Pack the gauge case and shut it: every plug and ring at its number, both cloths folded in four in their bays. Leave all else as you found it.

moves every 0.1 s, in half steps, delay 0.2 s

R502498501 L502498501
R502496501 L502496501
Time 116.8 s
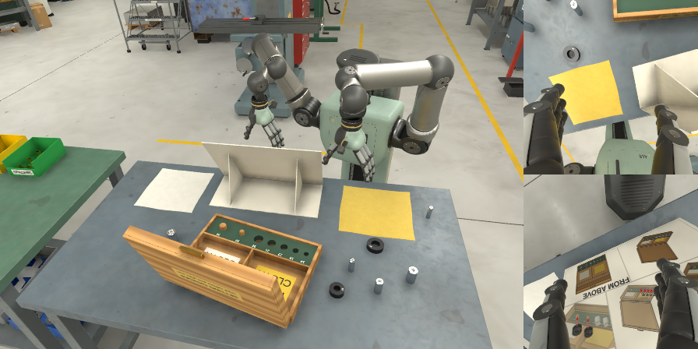C537 R488680539500600500584500445126t500425645i523574647m500574647r477574647e492614614 L556670478500600500416500555126t500576645i523426647m500426647r477426647e624609511

R502490501e500490497 L503490502e498492499
R503478502e500480497 L503480502e501480496
R504468501e498470496 L503470502e500470497
R504462501e498464496 L503464502e497464498
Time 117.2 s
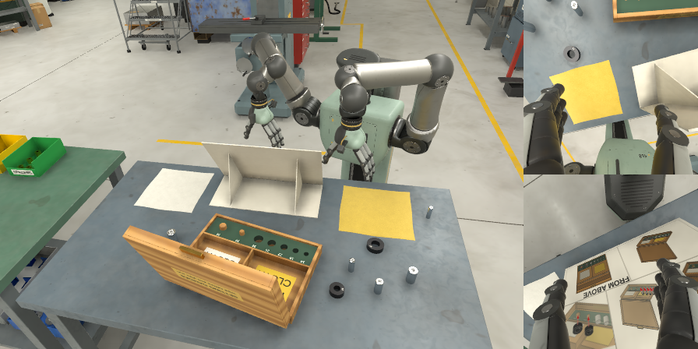C537 R487678539500600500584500445126t500425645i523574647m500574647r477574647e493613614 L555669478500600500416500555126t500576645i523426647m500426647r477426647e624608511

R502456501e501458496 L503454500e494460501
R502446501e506454495 L503446500e489456509
R502448501e506456495 L502450501e491458509
R502454501e502458497 L502454501e496458502
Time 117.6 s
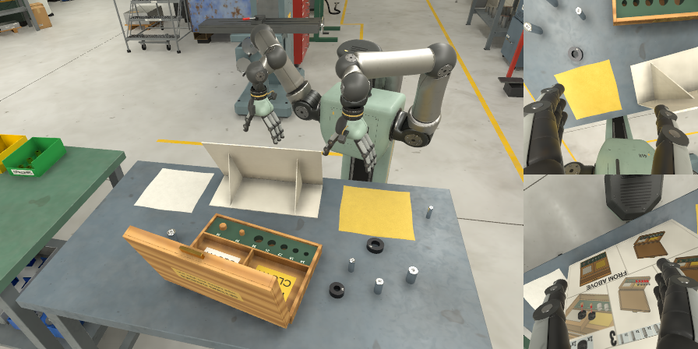C537 R488670539500600500584500445126t500425645i523574647m500574647r477574647e493605614 L556660478500600500416500555126t500576645i523426647m500426647r477426647e624600511

R502458501e501458496 L502456501e496458499
R503456500e501456496 L502456501e496458499
R504458501e498458496 L502458501e498460496
R503458502e498458496 L503458502e500460497
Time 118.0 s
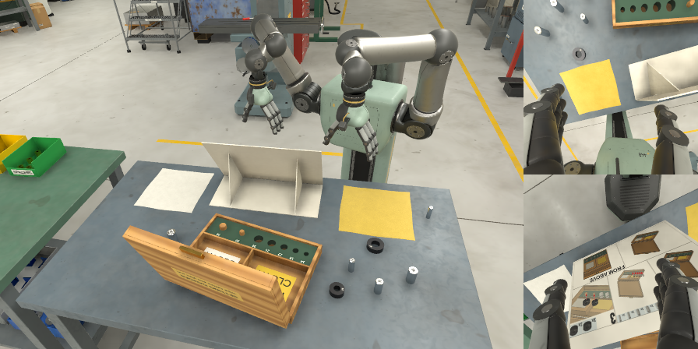C537 R487658539500600500584500445126t500425645i523574647m500574647r477574647e494593614 L555649478500600500416500555126t500576645i523426647m500426647r477426647e623588513

R502456501e500458497 L504458501e497460500
R502456501e500458497 L504458501e498460499
R503456502e500458497 L502456501e496460499
R503460502e498460496 L502458501e497460498
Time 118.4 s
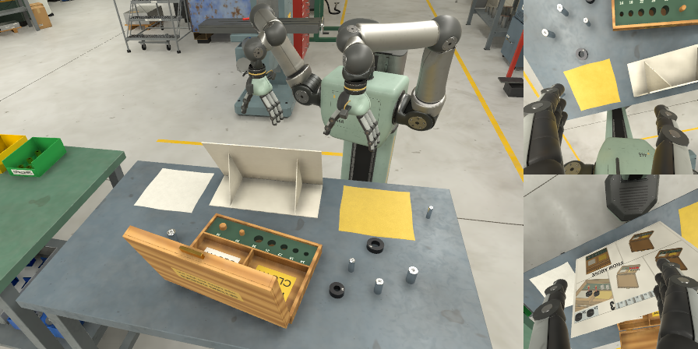C537 R487649539500600500584500445126t500425645i523574647m500574647r477574647e494584614 L556640478500600500416500555126t500576645i523426647m500426647r477426647e623579513

R502456501e500458497 L502458501e498458499
R502456501e501458496 L503458502e498460499
R503456500e501458496 L503456502e496460499
R504458501e501460496 L503456502e496460499
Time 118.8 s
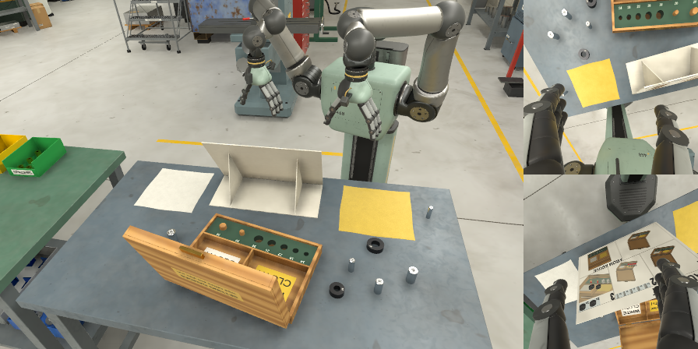C537 R487641539500600500584500445126t500425645i523574647m500574647r477574647e493577614 L555632478500600500416500555126t500576645i523426647m500426647r477426647e623572513

R503458502e500460497 L502458501e497460498
R503456502e500458497 L503458500e497458498
R502458501e498458496 L504458501e497460498
R503458500e498460496 L503458502e500460497
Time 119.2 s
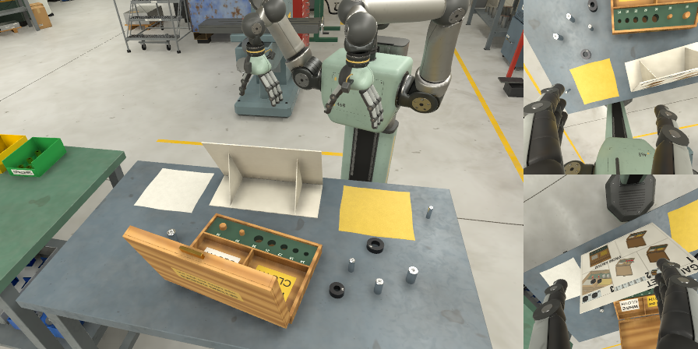C537 R488631539500600500584500445126t500425645i523574647m500574647r477574647e494566614 L555621478500600500416500555126t500576645i523426647m500426647r477426647e623561513

R503458500e498460496 L503458502e498460499
R503458502e500458497 L502458501e497460498
R503462502e497460498 L502464501e500462493
R503470502e491464499 L503472502e506464485
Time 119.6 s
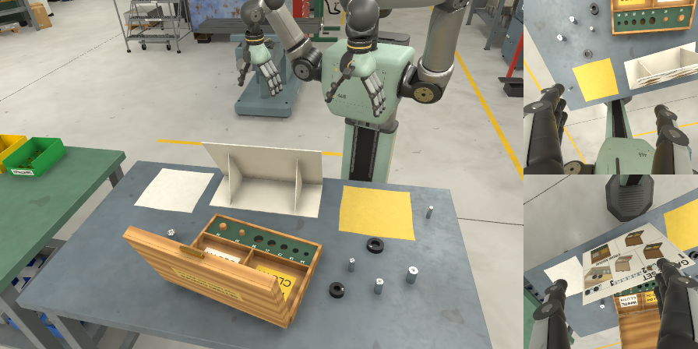C537 R487622539500600500584500445126t500425645i523574647m500574647r477574647e493557614 L555612478500600500416500555126t500576645i523426647m500426647r477426647e623552512

R502480501e494476498 L504480501e503476490
R503488500e498490496 L504488501e498490496
Le496500502
R503496502 L502498501
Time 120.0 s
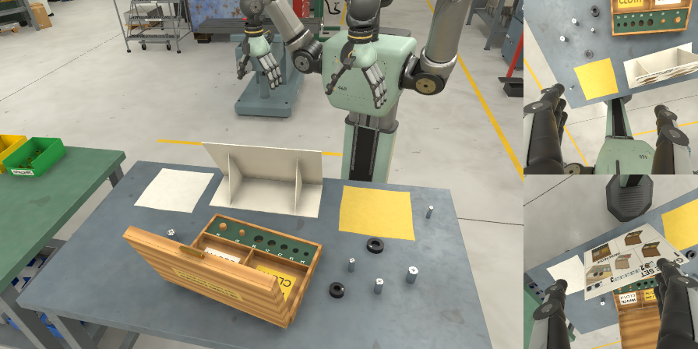C537 R487618539500600500584500445126t500425645i523574647m500574647r477574647e492552614 L556608478500600500416500555126t500576645i523426647m500426647r477426647e624546510

hold
hold
hold
B504498500
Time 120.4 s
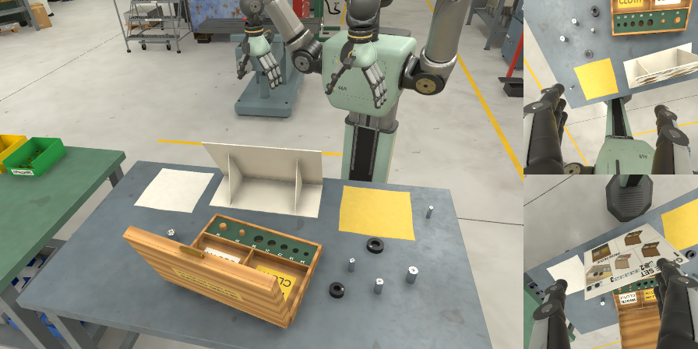C537 R487617539500600500584500445126t500425645i523574647m500574647r477574647e492552614 L555608477500600500416500555126t500576645i523426647m500426647r477426647e624547511

B513492500
B524485500
B534479500
B542475500
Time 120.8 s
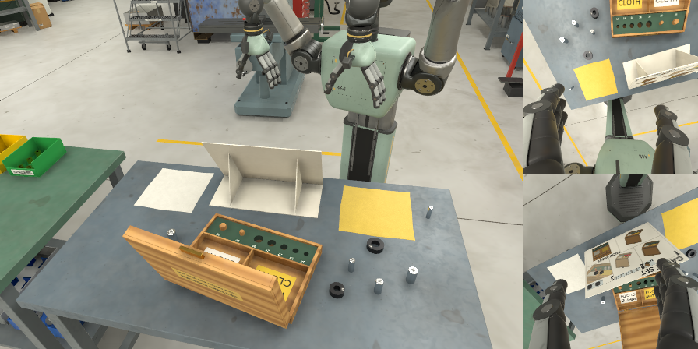C537 R485617538500600500584500445126t500425645i523574647m500574647r477574647e490552613 L553608476500600500416500555126t500576645i523426647m500426647r477426647e621547509

B549471500
B551470500
B551470500
B547472500
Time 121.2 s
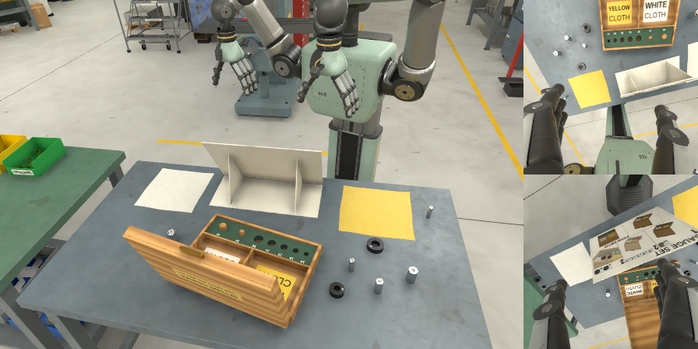C537 R464618527500600500584500445126t500425645i523574647m500574647r477574647e472552604 L531608466500600500416500555126t500576645i523426647m500426647r477426647e603547501

B541476500
B533480500
B524486500
B512493500
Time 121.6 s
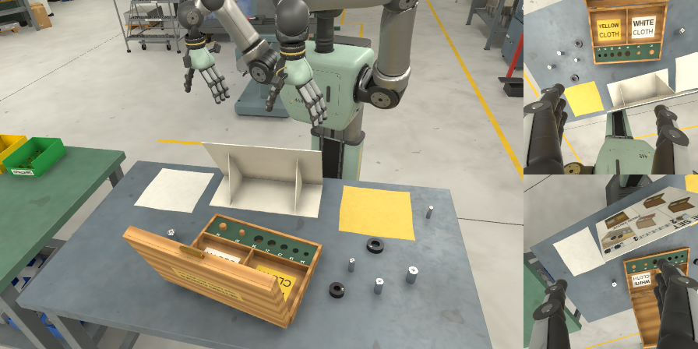C537 R443618517501600500584500445126t500425645i523574647m500574647r477574647e450552594 L510608456501600500416501555126t500576645i523426647m500426647r477426647e582546490

hold
hold
hold
hold
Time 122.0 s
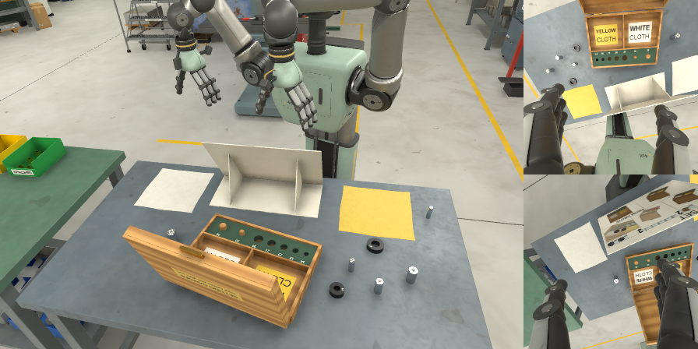C537 R438617515501600500584500445126t500425645i523574647m500574647r477574647e444552591 L506608454501600500416500555126t500576645i523426647m500426647r477426647e576546487

hold
hold
hold
hold
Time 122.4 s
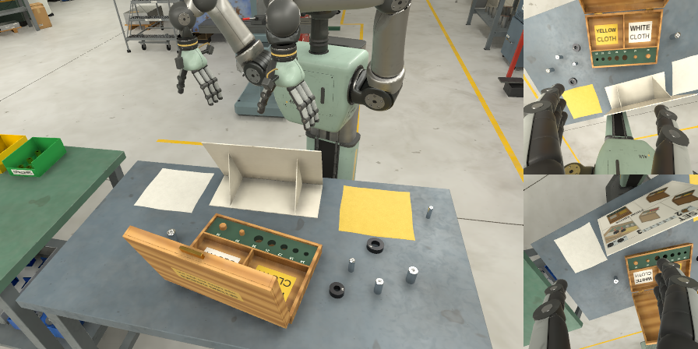C537 R438618515501600500584500445126t500425645i523574647m500574647r477574647e444552590 L506608453500600500416500555126t500576645i523426647m500426647r477426647e575547487

hold
R504494501 L504496501
R501488498e499488494 L501488498e494488498
R500476500e498474496 L500474500e497474498
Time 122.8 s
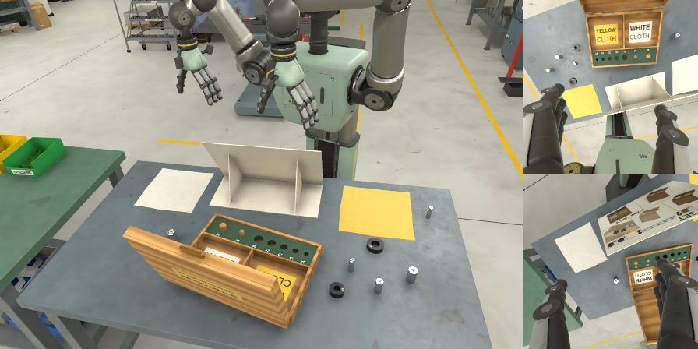C537 R439617515500600500584500445126t500425645i523574647m500574647r477574647e444552591 L507608454500600500416500555126t500576645i523426647m500426647r477426647e575546487

R502462501e498462496 L502462501e497462498
R503450502e504456495 L505452504e492458504
R505444504e507452493 L505444504e487456511
R503450502e505456494 L503450502e491458506
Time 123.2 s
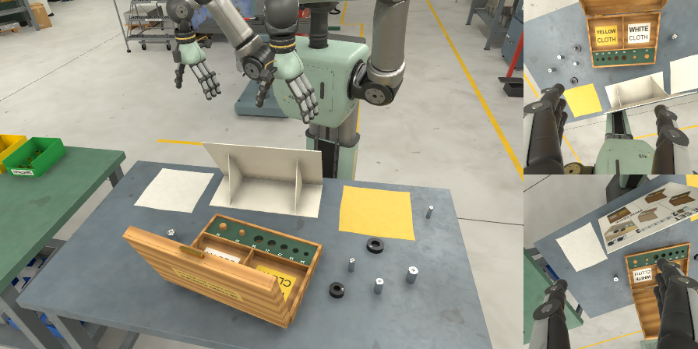C537 R438611515500600500584500445126t500425645i523574647m500574647r477574647e444547591 L506602454500600500416500555126t500576645i523426647m500426647r477426647e575541487

R502458501e500460493 L503458500e494460501
R503460500e499460494 L503460500e496460499
R503458500e501458496 L502458501e496460499
R503460502e498460496 L503462502e498462496
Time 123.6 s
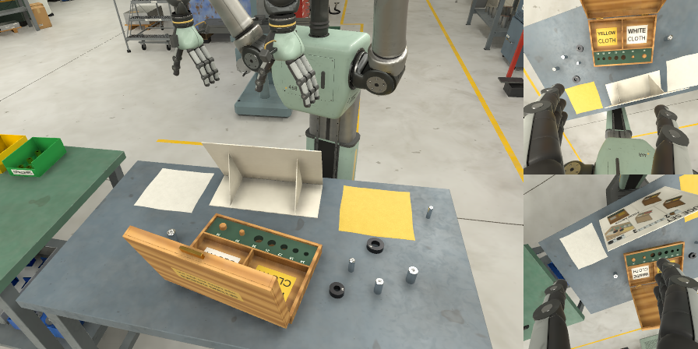C537 R439600515500600500584500445126t500425645i523574647m500574647r477574647e445537590 L507591454500600500416500555126t500576645i523426647m500426647r477426647e574532489

R503458502e498460496 L503460502e498462496
R503460502e499460494 L503460502e497462498
R503458502e502458494 L503456502e494460501
R503460502e501460496 L504460501e497462498
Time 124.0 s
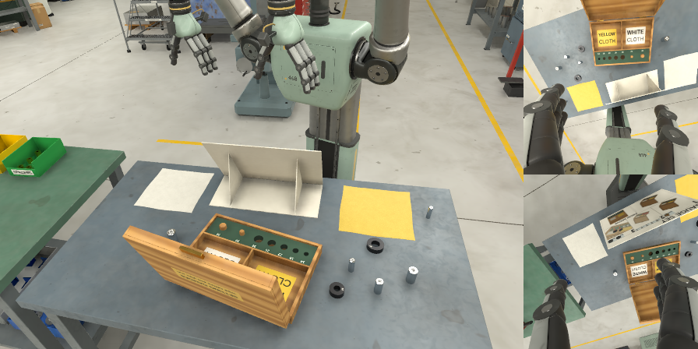C537 R439592515500600500584500445126t500425645i523574647m500574647r477574647e445528590 L506582454500600500416500555126t500576645i523426647m500426647r477426647e574523489

R504458501e499460494 L504458501e496460499
R504460501e499460494 L503460502e497462498
R502462501e498460496 L503462502e498462496
R502466501e492462497 L503470502e501464488
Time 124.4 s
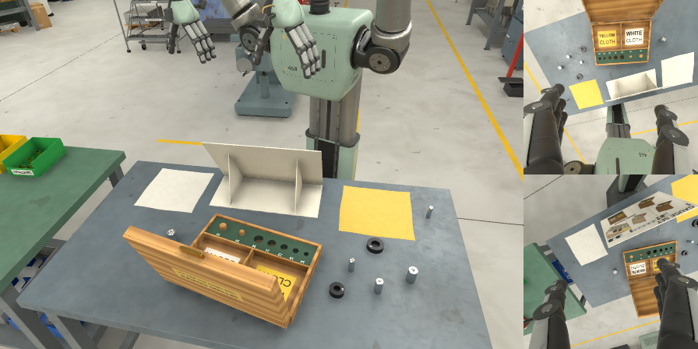C537 R439583515500600500584500445126t500425645i523574647m500574647r477574647e445519590 L507573454500600500416500555126t500576645i523426647m500426647r477426647e574514489

R503478502e491474496 L504480501e502474487
L503492500
hold
hold
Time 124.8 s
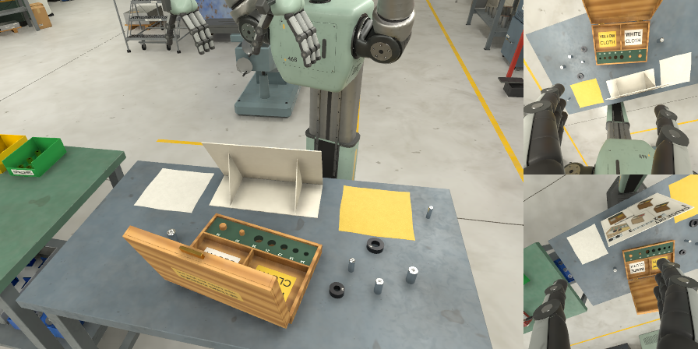C537 R439578515500600500584500445126t500425645i523574647m500574647r477574647e444512591 L507568454500600500416500555126t500576645i523426647m500426647r477426647e575507487

hold
hold
L505498504i500499500r500499500
Li500494497r500494497
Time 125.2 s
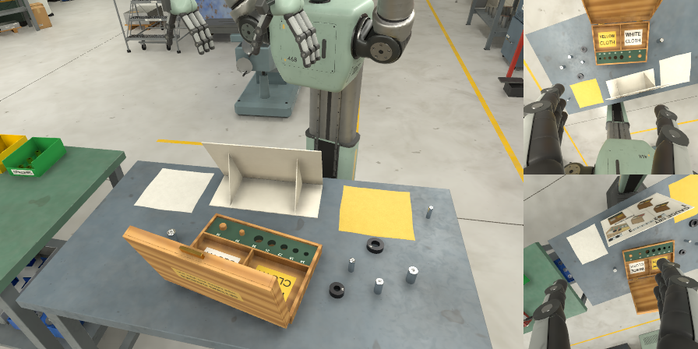C537 R438578515500600500584500445126t500425645i523574647m500574647r477574647e443512591 L506568454500600500416500555126t500576645i523426647m500426647r477426647e575507487

Li500484492r500484492
Li500480488r500480488
Li500483489r500483489
Li500487491r500487491
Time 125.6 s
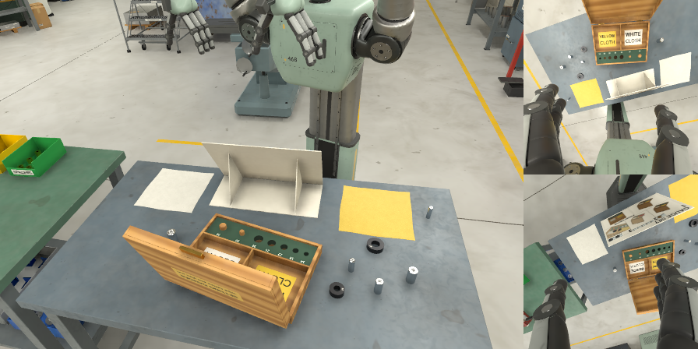C537 R439578515500600500584500445126t500425645i523574647m500574647r477574647e443512591 L507568454500600500416500555126t500576645i523415642m500426647r477415642e575507487

hold
Li500495496r500495496
hold
L507504500500498500500t500499500m500501500
L515520496500494500500t500496502i500500499m500507503r500500499e520504482
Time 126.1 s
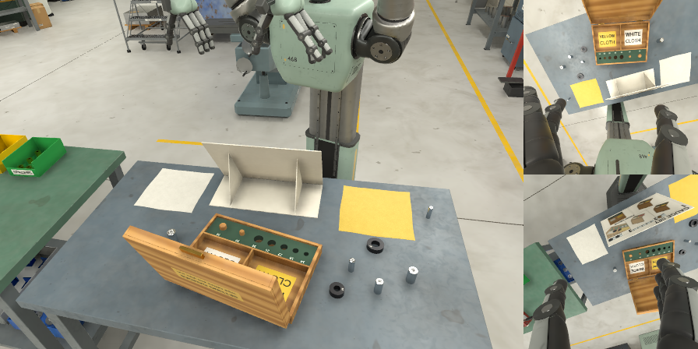C537 R439578515500600500584500445126t500425645i523574647m500574647r477574647e443512591 L506568454500600500416500555126t500576645i523398630m500426647r477398630e575507487

L528542488500490500500t500498500i500498498m500502500r500498498e540506472
L543562482500486500500t500498501i500498498m500503501r500498498e556512464
L551572477500482500500t500492502i500499499m500512503r500499499e560524452
L554574477499480502500t500500499i500497497m500499499r500497497e557532445
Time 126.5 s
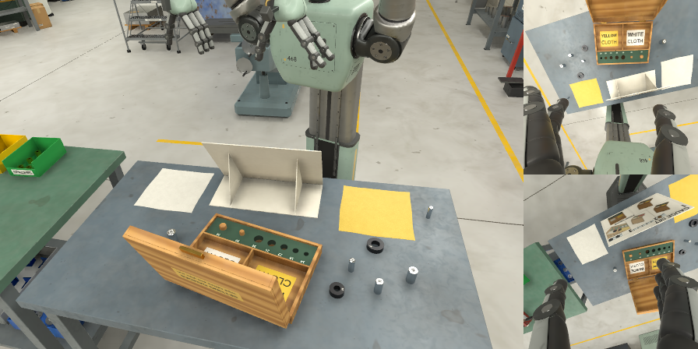C537 R438578516501600500584500445126t500425645i523574647m500574647r477574647e443512591 L510575452501600500414501550125t500573646i523400632m500430648r477401632e583508482

L551572480499480502500t500498499m500500498e553534447
L548572481500480500500t500499498m500498497e547534452
L547576480500480500500t500497499m500501499e543536454
L548578478500482500500t500496499m500503499e540540458
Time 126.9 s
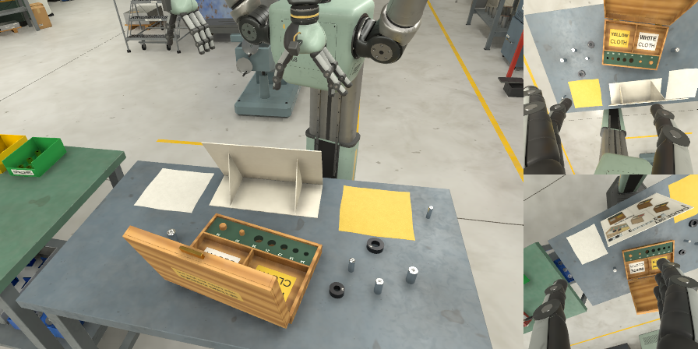C537 R439577515500600500584500445126t500425645i523574647m500574647r477574647e443512591 L519589447500600500408500539120t500570646i523401633m500433648r477401633e593513473

L550576479500482500500t500496500m500504500e540540462
L551576480500480500500t500496500m500504500
L550576482500480500500t500497500m500505500
L550574482499482502500t500497500m500505500
